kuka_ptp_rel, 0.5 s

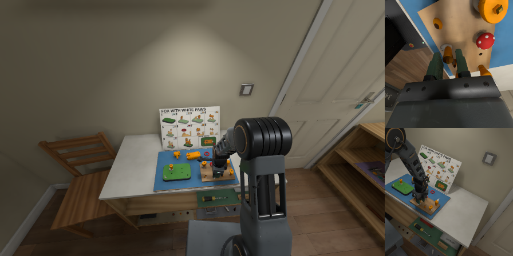R joints -9 30 123 1 27 -80, 428 59 69, 0 0 -100, 100 -2 0, 29. Torso joints 505. Base. Camera 24 172 761, 75 4 -66, 6 -100 0

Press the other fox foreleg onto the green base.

PTP_REL {A1 -0.28, A2 -0.07, A3 0.27, A4 -1.21, A5 -0.63, A6 1.37}
GRIP(0.0)
